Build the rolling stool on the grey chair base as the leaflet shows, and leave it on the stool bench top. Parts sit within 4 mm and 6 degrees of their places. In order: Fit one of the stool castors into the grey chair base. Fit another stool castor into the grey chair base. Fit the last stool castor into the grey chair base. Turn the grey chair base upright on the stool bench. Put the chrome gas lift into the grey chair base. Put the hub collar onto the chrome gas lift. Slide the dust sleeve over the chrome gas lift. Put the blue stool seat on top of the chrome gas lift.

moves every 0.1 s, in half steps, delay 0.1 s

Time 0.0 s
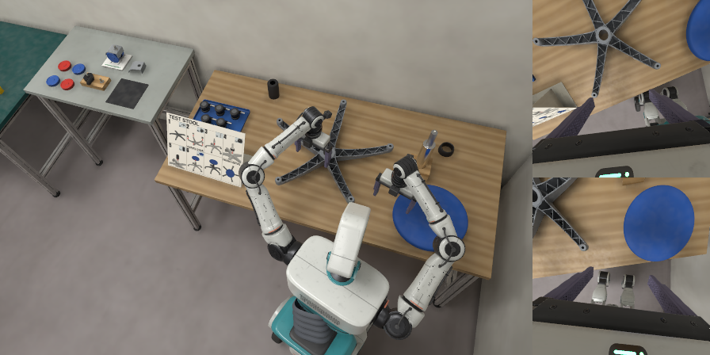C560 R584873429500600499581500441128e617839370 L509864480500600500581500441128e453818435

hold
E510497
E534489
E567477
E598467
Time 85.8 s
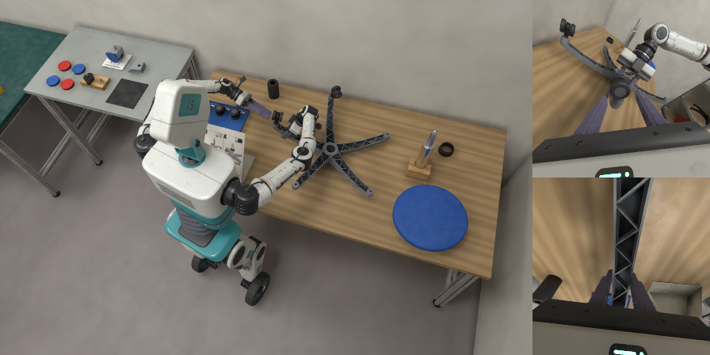C560 R478930559453586521459500409038e498854472 L461904568581543459493438422066e353837558

R502506499498504496500 L478506505528516494500
R500514500497504493500 L483506505530518494500
R498520501496504491500 L483506507530518494500
R498526501495502489500 L482506508532518493500
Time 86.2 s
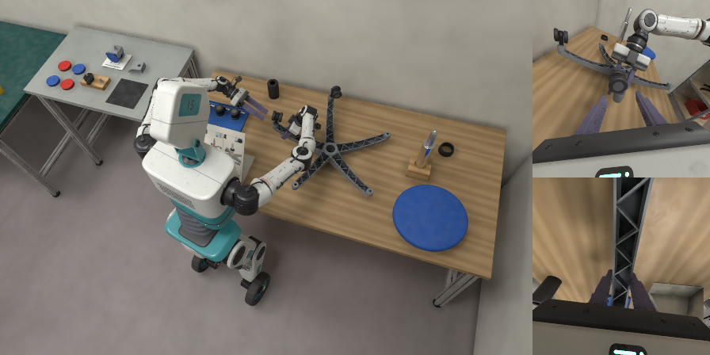C560 R478931559455587521459500409038e498854473 L456905569578547459481455413066e350836558

R498528501494502487500 L481506506532518493500
R498530501494502487500 L482506508530518494500
R496530500493502490500 L480504509531520496500
R497528497494502492500 L480506509531520496500
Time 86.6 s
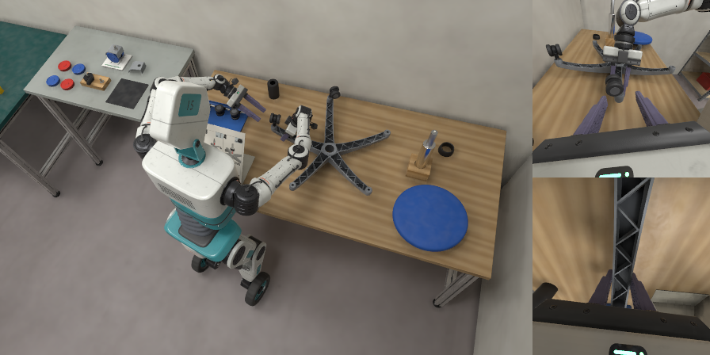C560 R477937560463591518458501409038e494855475 L452906571575553460467478408066e347835558

R497522497495502493500 L482506508530520494500
R498516496496502495500 L482506510530520494500
L482506510528520494500
R500504496496502502500 L489504505516512497500
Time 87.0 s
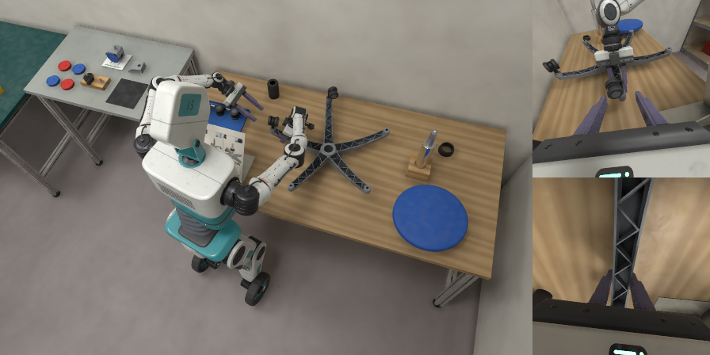C560 R476942560469594516458502409038e491856478 L448907573572558462452502412066e345833559

L496502502
hold
hold
R500502496496502502532 L493504505513508499500
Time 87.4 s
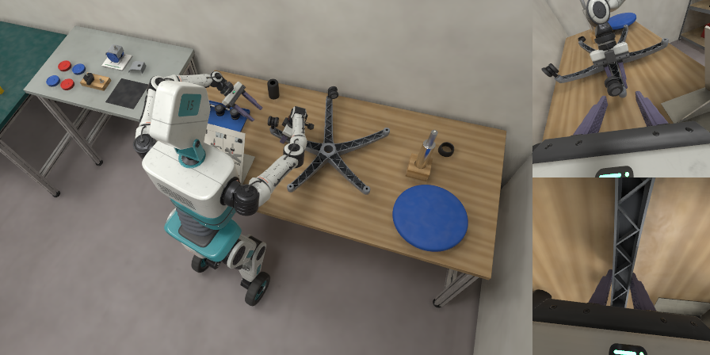C560 R476942560469594516459502409038e490856478 L446908574570560463448509415066e344833559

L484506509526518495500
L481506511530522494500
L479506511529522496500
L479506511529524496500
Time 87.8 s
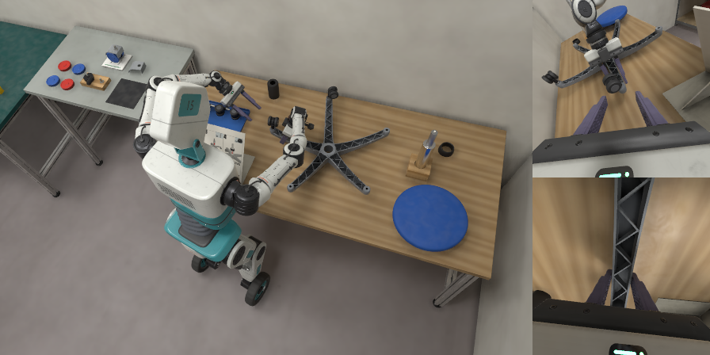C560 R476942560469594515458501409054e490856478 L444909576568564465439523424066e343833559

L479508511528524494500
L480508513526524495500e497492499
L480508513527524497500
L480506513527524497500
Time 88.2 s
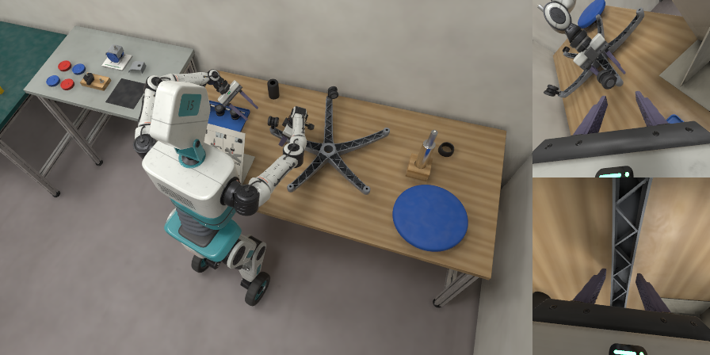C560 R476942559469594514458500409070e490857478 L439910578564569467428540443066e341831558

L480508513527524497500
L480508513527524497500
L483506512525522498500
L490504507514512498500
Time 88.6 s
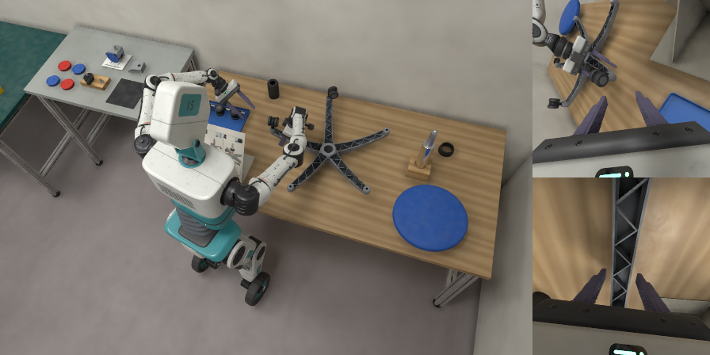C560 R476942560468594514458500409070e490857478 L435912581560574470421551467066e340830558

hold
hold
hold
R502496499 L490504507511512500500
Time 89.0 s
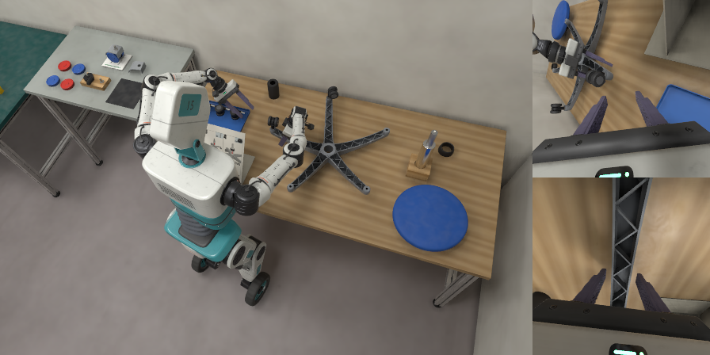C560 R476942560469594514458500409070e490857478 L433912582559575472420554475066e339830558

R504488498 L480506513523524499500
R508470494 L477508517525526498500
R514454492 L478508516525526498500
R520444491e532464484 L478508516525526498500
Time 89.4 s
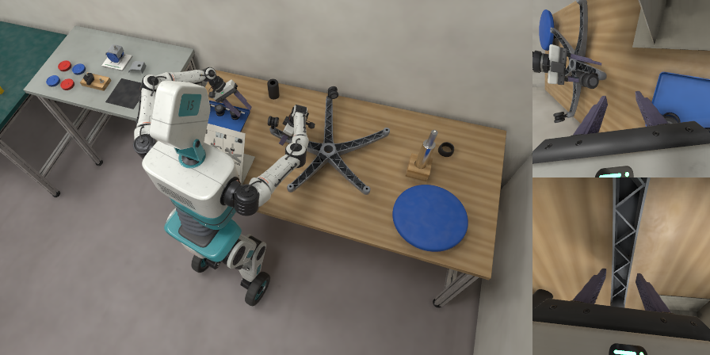C560 R477937559469594515458500409070e492855477 L429914585556579475418557497066e338830558

R521442489 L478506516526526500500
R517446484500496500500 L477508517526526500500
R512456477500488500500 L476508515524528501500
R507472465499480503500 L478508516524528501500
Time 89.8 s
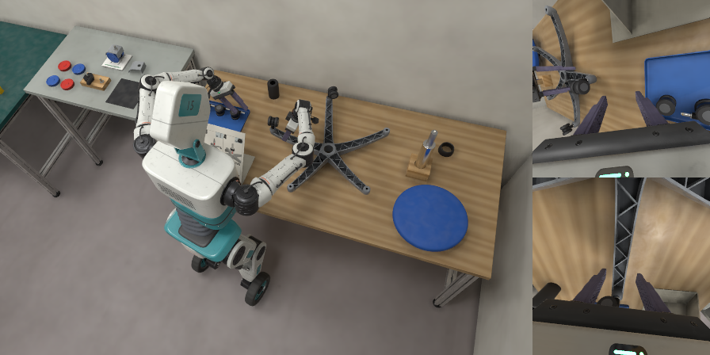C560 R482925556469594514460501408070e500848473 L424915588552583480421556526066e335830558

R500488454499472503500 L479508518524528501500
R499496446498468501500 L479508518522528501500
R496496445500466500500 L477508518522528501500
R496494445500466500500e522490475 L476508519522528501500
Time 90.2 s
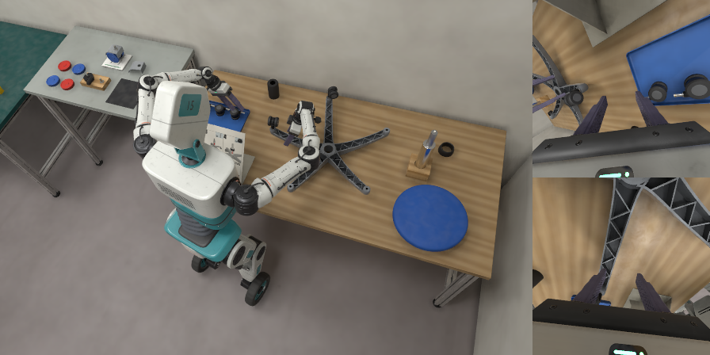C560 R482922545466594507480500402070e505846467 L420917591547587484429548552066e334830558

R496494445498466501500 L477506518522528501500
R495496448498466501500 L477506518522528501500
R495498448498466501500 L479510518523530503500
R501498447498468501500 L479508518521530504500
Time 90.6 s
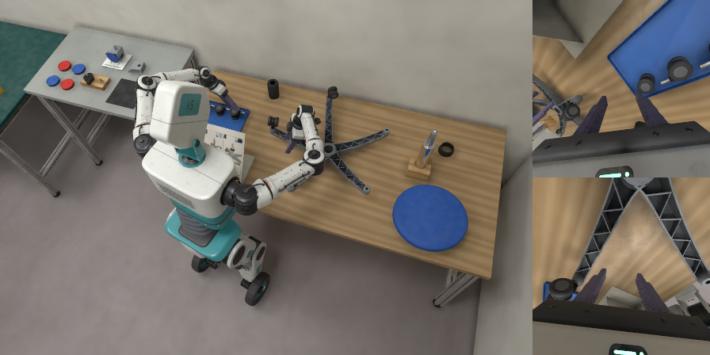C560 R481921533465594498507500400070e510844462 L414919595544589489443537574066e332830558

R509498446500468500500 L477506518521528504500
R518502445500466500500 L477506518521528504500
R523504442498466501500 L479506518521528504500
R528508444498466501500e515494474 L477506518519530505500
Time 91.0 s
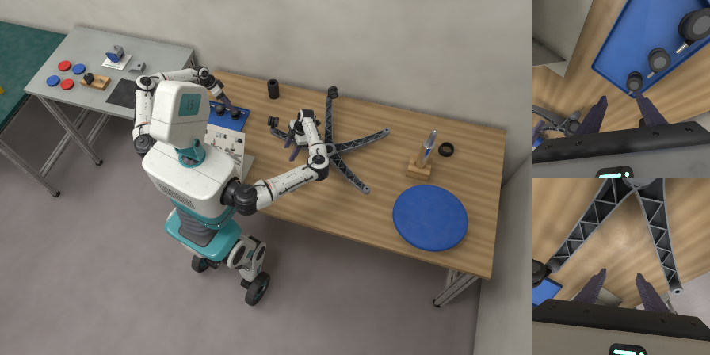C560 R483921521467594489532500405070e514844455 L409920599539592495461521589066e330830557

R529510446500466500500 L477506518519530505500e495496498
R528508449500468500500 L477506518519528505500
R529506446498468501500 L481508517518528506500
R530508444497466499500 L490522513513522505500
